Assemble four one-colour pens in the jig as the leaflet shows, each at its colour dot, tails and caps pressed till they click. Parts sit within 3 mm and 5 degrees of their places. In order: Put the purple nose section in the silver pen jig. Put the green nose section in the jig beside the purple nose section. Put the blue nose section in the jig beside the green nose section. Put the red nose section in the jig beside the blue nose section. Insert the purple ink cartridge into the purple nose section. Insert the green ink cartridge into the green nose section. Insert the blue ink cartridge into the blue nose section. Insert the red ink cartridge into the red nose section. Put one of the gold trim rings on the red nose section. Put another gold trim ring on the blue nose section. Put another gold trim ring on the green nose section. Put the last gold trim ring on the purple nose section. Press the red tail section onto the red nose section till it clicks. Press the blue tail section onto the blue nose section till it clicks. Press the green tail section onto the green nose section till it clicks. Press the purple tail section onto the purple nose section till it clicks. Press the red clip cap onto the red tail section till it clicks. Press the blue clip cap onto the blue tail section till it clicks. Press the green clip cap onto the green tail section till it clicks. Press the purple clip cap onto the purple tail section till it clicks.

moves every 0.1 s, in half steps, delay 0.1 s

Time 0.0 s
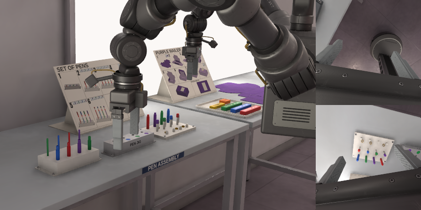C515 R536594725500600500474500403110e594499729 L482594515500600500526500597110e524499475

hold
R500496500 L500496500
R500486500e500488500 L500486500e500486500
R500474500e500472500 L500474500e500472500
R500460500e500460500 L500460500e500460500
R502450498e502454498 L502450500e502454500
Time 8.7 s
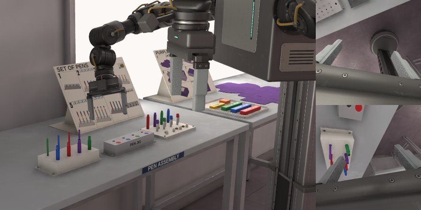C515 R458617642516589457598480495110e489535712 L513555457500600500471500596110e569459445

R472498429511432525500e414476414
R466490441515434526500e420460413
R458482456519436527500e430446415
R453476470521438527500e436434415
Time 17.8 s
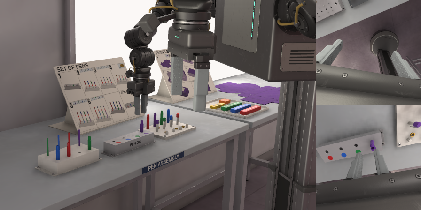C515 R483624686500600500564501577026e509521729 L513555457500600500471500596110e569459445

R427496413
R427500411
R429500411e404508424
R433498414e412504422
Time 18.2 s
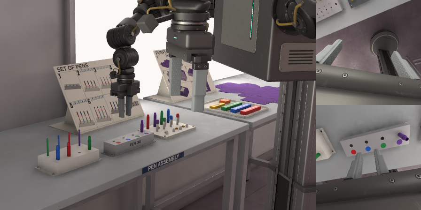C515 R470623670500600500564500577026e495523719 L512555456500600500471500596110e569459445

R433498414e421502422
R433500414
R429500413
R429500413
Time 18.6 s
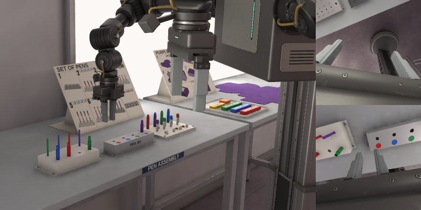C515 R454623651500600500564500577026e475524699 L513555457500600500471500596110e569460445

R434504416
R450526436
R470552461
R487564485
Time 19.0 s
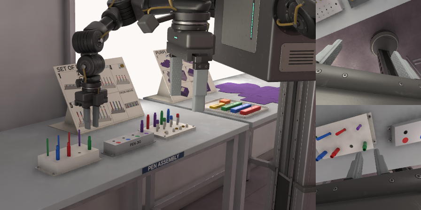C515 R444628637501600500564500577026e467528684 L513555456500600500471500596110e569459445

R497562497
R500552502e501526488
R502542502e500518490
R502524500
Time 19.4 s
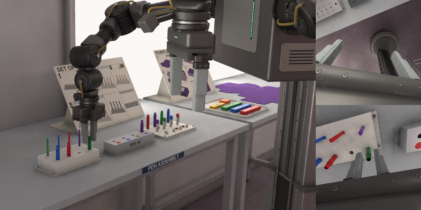C515 R443639637500600500564500577026e466534681 L513555457500600500471500596110e569459445

hold
hold
hold
hold
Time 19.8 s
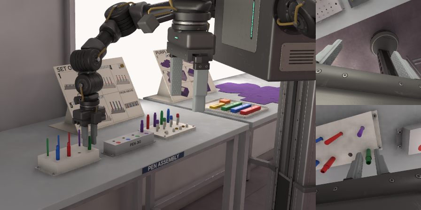C515 R443640637500600500564500577026e467535680 L513555456500600500471500596110e569459445

hold
R500500500500500500474
hold
hold
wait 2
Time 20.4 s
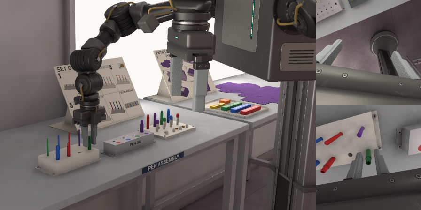C515 R443640637500600500564500577019e467535680 L513555456500600500471500596110e569459445

hold
R500496500
R500480500
R500462500
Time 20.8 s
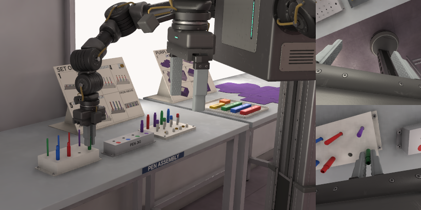C515 R443640637500600500564500577011e467535680 L513555457500600500471500596110e569459445

R500444500
R505438507
R526452532
R550474562
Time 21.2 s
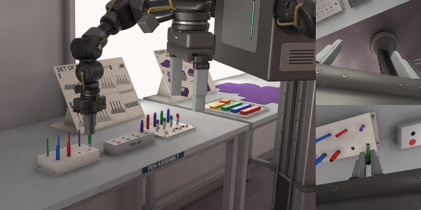C515 R444629637500600500564500577011e467529684 L513555456500600500471500596110e569459445

R566490584
R570498591
R574500594
R573500589
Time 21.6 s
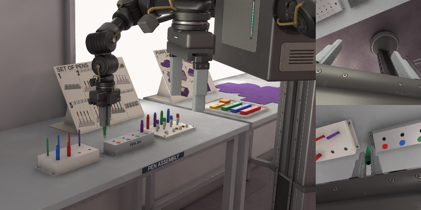C515 R459627656500600500564500577011e479526704 L513555457500600500471500596110e569459445

R571500587e573484579
R571500587
R570500585
R563502577
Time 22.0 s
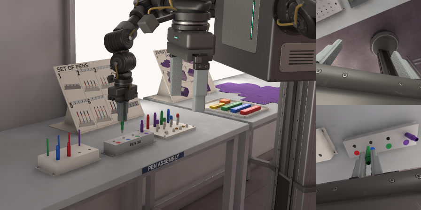C515 R471627671500600500564500577011e491524716 L513555456500600500471500596110e569460445

R544514554
R521524527
R504520509
hold
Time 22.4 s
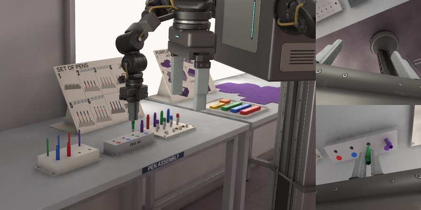C515 R479630681500600500564500577011e502523724 L513555457500600500471500596110e569460445

R498500498
hold
hold
hold
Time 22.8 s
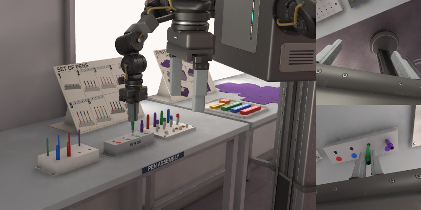C515 R479630681500600500564500577011e502524724 L513555457500600500471500596110e569460445

R500510500
R500520500
R500528500
R500528500
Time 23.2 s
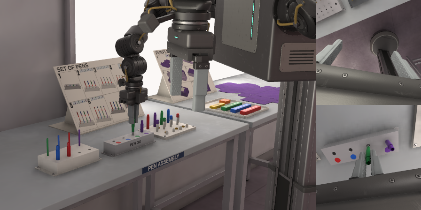C515 R479634681500600500564500577011e501525723 L513555456500600500471500596110e569459445

R502528500
R502524500
R500520500
R500516500
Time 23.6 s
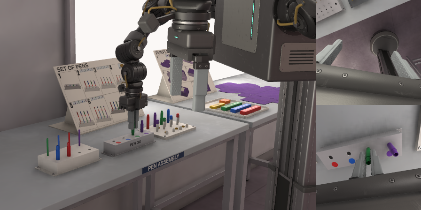C515 R479639681500600500564500577011e499528722 L513555457500600500471500596110e569459445

R500510500
hold
R500502500
hold
hold
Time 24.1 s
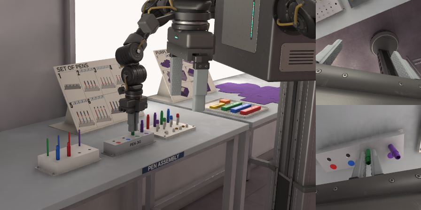C515 R479640681500600500564500577011e499528722 L513555457500600500471500596110e569459445

hold
R500500500500500500515
hold
hold
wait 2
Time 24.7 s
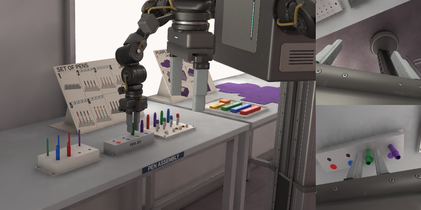C515 R479640681500600500564500577026e499528722 L513555457500600500471500596110e569460445

hold
R502496500
R502480500
R500456500
R498426498
R492408490
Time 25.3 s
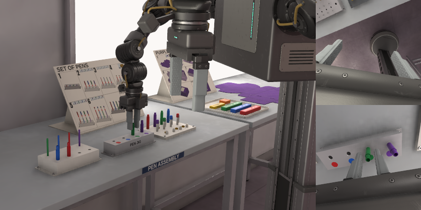C515 R479635681500600500564500577026e502525724 L513555457500600500471500596110e569460445

R470426461e474474486
R445462431
R425488410
R418498405500500498500
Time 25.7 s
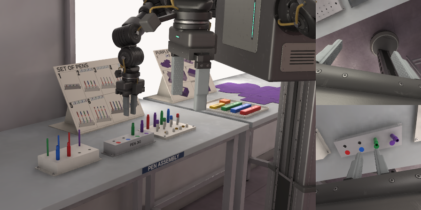C515 R472622672500600500564501577026e492522717 L513555457500600500471500596110e569460445

R420500405
R424500404
R428500407
R424500406
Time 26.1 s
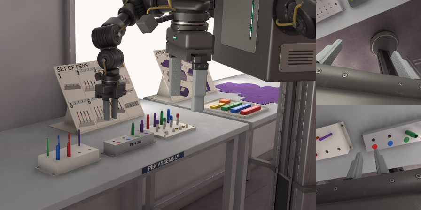C515 R456622653501600500564500577026e475524699 L512555456500600500471500596110e569460445

R424502406e439502401
R423502404e445500396
R422502406
R422500406
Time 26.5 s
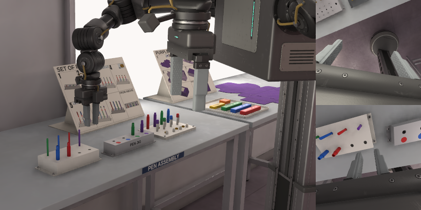C515 R441623634501600500564500577026e464525679 L513555456500600500471500596110e569459445

R424500406
R429504411
R438524425
R454546445
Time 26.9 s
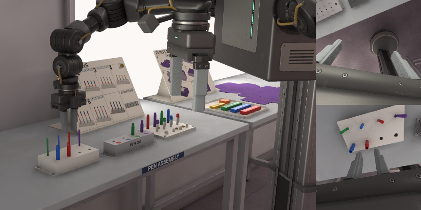C515 R426623615501600500564500577026e458528656 L513555457500600500471500596110e569459445

R475562472
R490564492
R499560504
R503548505
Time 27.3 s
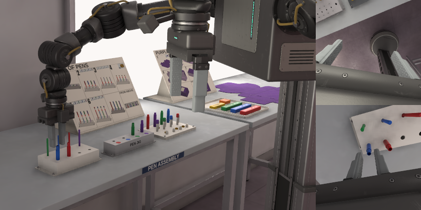C515 R421635610501600500564500577026e459536646 L513555456500600500471500596110e569459445

R502528502
hold
hold
hold
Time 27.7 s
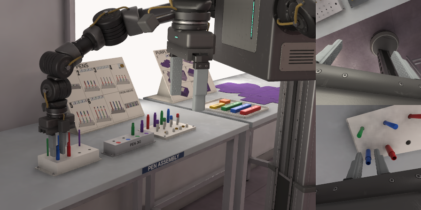C515 R421640610500600500564500577026e460539645 L513555456500600500471500596110e569459445

hold
R500500502500500500474
hold
hold
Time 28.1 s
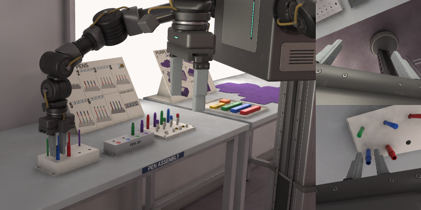C515 R421640610500600500564500577026e460539645 L513555457500600500471500596110e569459445

hold
hold
hold
R500490500
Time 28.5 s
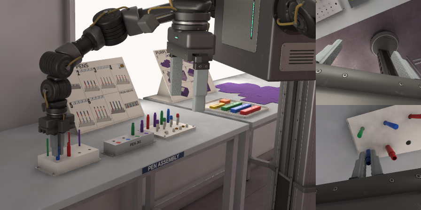C515 R421640610500600500564500577011e460539645 L513555456500600500471500596110e569459445

R500470500
R500450500
R502434500
R507422506e491444533
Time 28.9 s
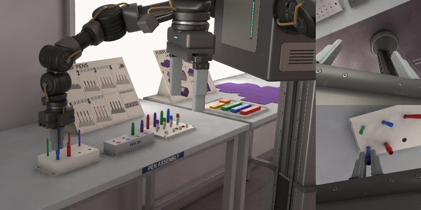C515 R421634610500600500564500577011e459535647 L513555456500600500471500596110e569459445

R513408515e492434545
R530422539
R552452564
R569484586
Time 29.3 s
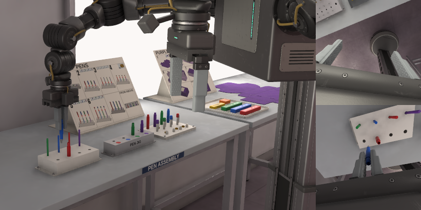C515 R425618615500600500564500577011e458524657 L513555456500600500471500596110e569459445

R574498596
R574502594
R574502592
R575500590e548494598
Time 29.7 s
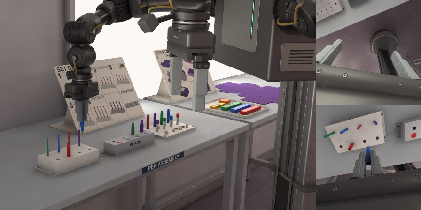C515 R441617636500600500564500577011e466522685 L513555457500600500471500596110e569459445

R575500590e553488595
R576500592
R576500594
R576500594
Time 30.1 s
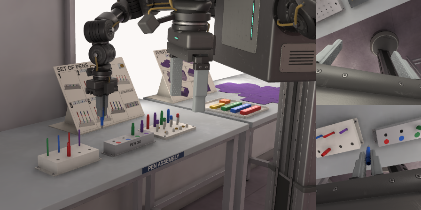C515 R456617654500600500564500577011e478521704 L513555456500600500471500596110e569460445

R574504592
R565522577
R546552555
R526568532
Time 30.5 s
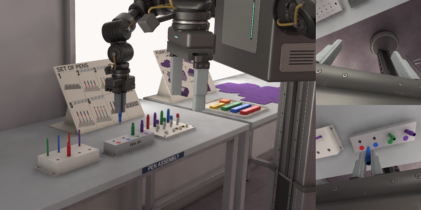C515 R468620668500600500564500577011e490521716 L513555457500600500471500596110e569460445

R509560514
R500540502
R498518498
hold
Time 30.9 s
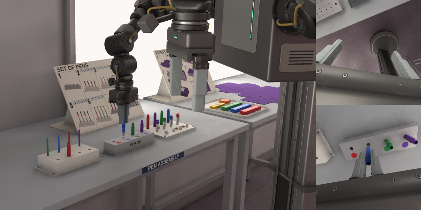C515 R470630671501600500564500577011e492526717 L512555456500600500471500596110e569460445

hold
hold
hold
R498508502
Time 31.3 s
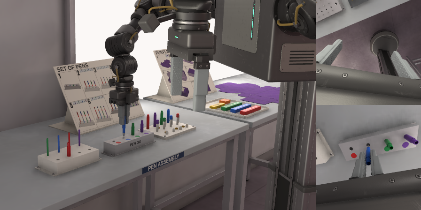C515 R470630671500600500564500577011e492526717 L513555457500600500471500596110e569460445

R500518502
R502526500
R502530500e490508490
R500528500
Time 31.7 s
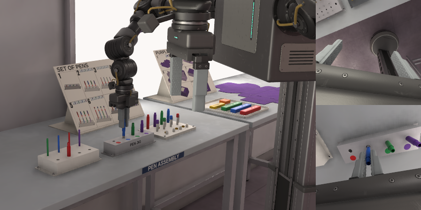C515 R470634671500600500564500577011e491528716 L513555457500600500471500596110e569460445

R500524500
R500520500
R500516500
R500510500
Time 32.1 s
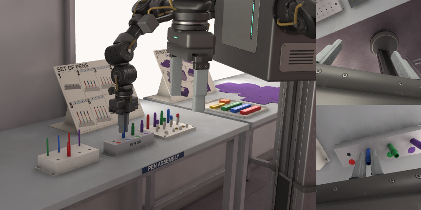C515 R470639671500600500564500577011e489530714 L513555456500600500471500596110e569459445

R500506500
hold
hold
R500500500500500500515
hold
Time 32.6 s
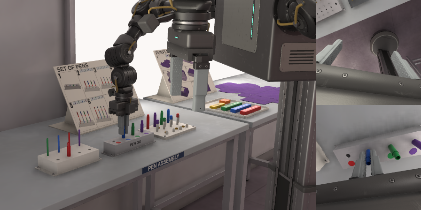C515 R470640671500600500564500577011e489530714 L513555456500600500471500596110e569459445

hold
hold
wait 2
R502496500
R502478500
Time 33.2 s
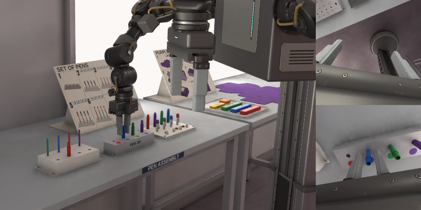C515 R470640671500600500564500577026e489530714 L513555457500600500471500596110e569459445

R500456500
R497426497
R492410490
R469428463
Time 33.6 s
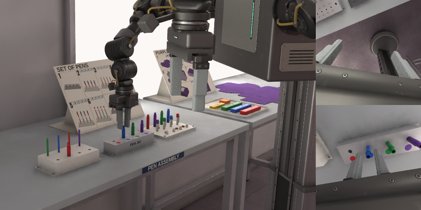C515 R470630671500600500564500577026e492525717 L513555457500600500471500596110e569459445

R445460431
R426488408e416500416
R423500404e417502409
R423502404e426504406
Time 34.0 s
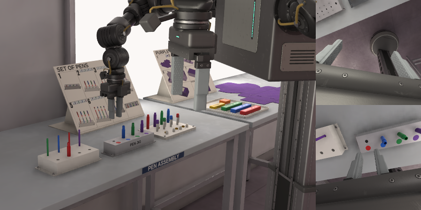C515 R459622657500600500564500577026e478523704 L513555457500600500471500596110e569459445

R424502404e433508402
R426500406e440508399
R426500406e447508396
R426500406e455506396
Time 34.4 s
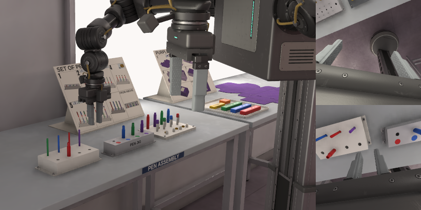C515 R446623641501600500564500577026e468525688 L513555457500600500471500596110e569459445

R426504408e461506395
R441526424e473518406
R456548446
R477560473
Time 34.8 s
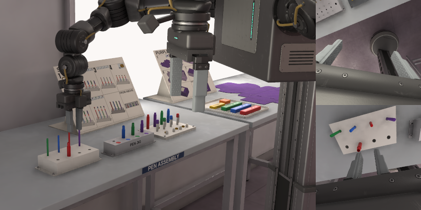C515 R431626621501600500564499577026e460529664 L513555456500600500471500596110e569459445

R491564492
R500558502
R502548502
R502528502
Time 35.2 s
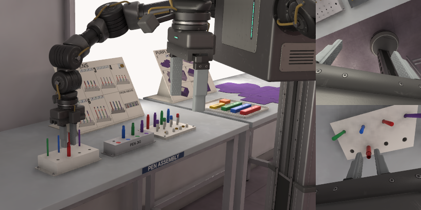C515 R428638619501600500564500577026e460536659 L513555457500600500471500596110e569459445

hold
hold
hold
R500500502
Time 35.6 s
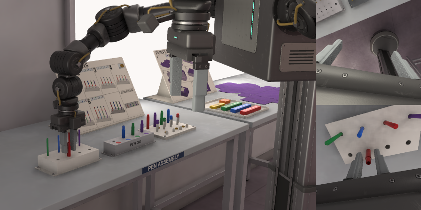C515 R429640619500600500564500577026e461537659 L513555456500600500471500596110e569459445

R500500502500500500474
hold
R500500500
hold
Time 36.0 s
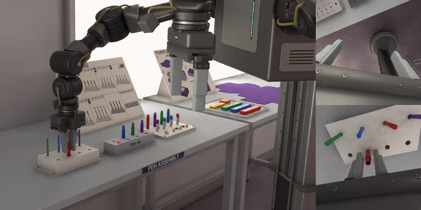C515 R429640619500600500564500577012e461537659 L513555457500600500471500596110e569459445

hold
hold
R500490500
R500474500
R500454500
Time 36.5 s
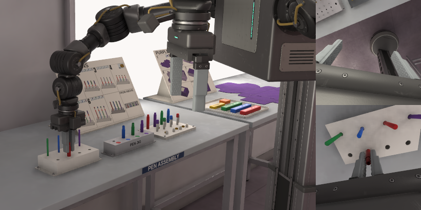C515 R429639619500600500564500577011e461536659 L513555456500600500471500596110e569459445

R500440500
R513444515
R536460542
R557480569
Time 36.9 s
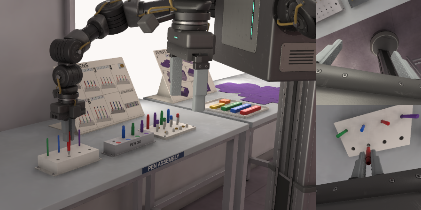C515 R430629621500600500564500577012e461530667 L513555456500600500471500596110e569459445

R566492584e530484598
R569498588
R569500588
R569500586
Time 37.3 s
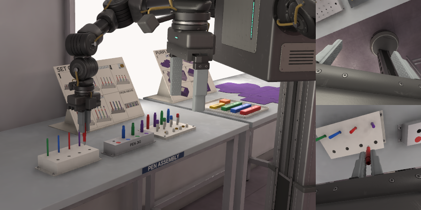C515 R443627637500600500564500577011e468527687 L513555457500600500471500596110e569460445

R570500585
R568500582
R565500579
R550508564
